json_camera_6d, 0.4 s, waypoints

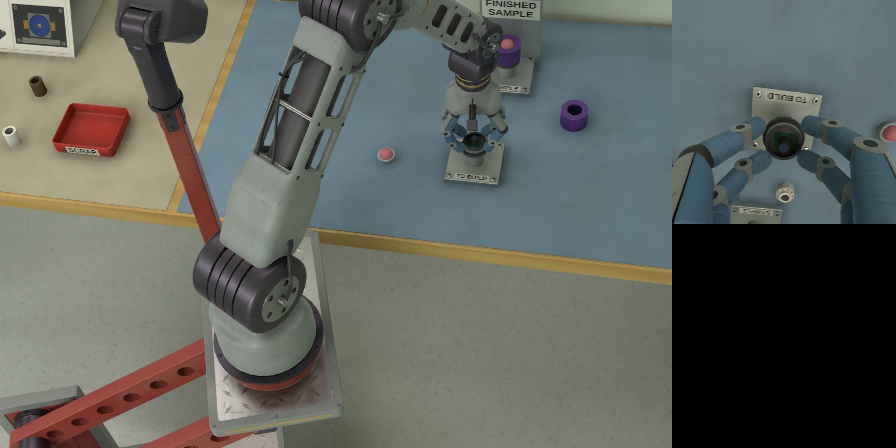R 249 -156 1944, 12 59 80, -99 1 13, 32, tips 18 -24 147, 18 24 146, -18 21 146, -18 -20 146. Base. Camera 2412, -11 -59 -80
{"arm": {"position": [0.249, -0.156, 1.944], "rotation": [-0.071, 0.810, -0.583, -0.991, 0.010, 0.135], "gripper": 0.032, "thumb": [0.018, -0.024, 0.147], "index": [0.018, 0.024, 0.146], "middle": [-0.018, 0.021, 0.146], "ring": [-0.018, -0.020, 0.146]}, "base": [0.000, 0.000, 0.000]}

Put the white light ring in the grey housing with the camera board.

{"arm": {"position": [0.262, -0.223, 2.001], "rotation": [0.138, 0.789, -0.599, -0.984, 0.179, 0.009], "gripper": 0.047, "thumb": [0.018, -0.031, 0.146], "index": [0.018, 0.032, 0.147], "middle": [-0.018, 0.029, 0.146], "ring": [-0.018, -0.030, 0.147]}, "base": [0.000, 0.000, 0.000]}
